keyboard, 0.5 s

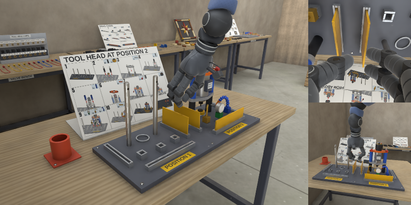R 92 270 741, -29 92 27, -75 -4 -66, 18, tips 0 -21 177, 15 20 178, -15 19 178. Base. Camera 1213, 0 36 93, 100 0 0

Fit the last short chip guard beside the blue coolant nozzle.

> a14 f49 i1 j1
